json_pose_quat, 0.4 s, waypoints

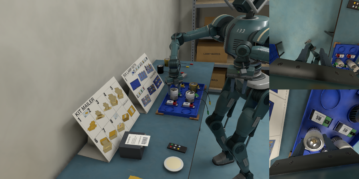R 470 -88 865, 0 0 -100, -100 -1 0, 58. L 310 335 1058, 0 0 -100, 70 -71 0, 39. Base. Camera 968 1135 1605, -16 -87 -47, -97 23 -10
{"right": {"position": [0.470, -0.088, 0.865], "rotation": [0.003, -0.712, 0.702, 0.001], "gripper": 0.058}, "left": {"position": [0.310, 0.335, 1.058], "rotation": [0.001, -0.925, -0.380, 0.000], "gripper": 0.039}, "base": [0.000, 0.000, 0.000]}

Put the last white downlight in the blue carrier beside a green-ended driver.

{"right": {"position": [0.470, -0.088, 0.856], "rotation": [0.000, -0.715, 0.699, -0.003], "gripper": 0.052}, "left": {"position": [0.310, 0.335, 1.057]}}
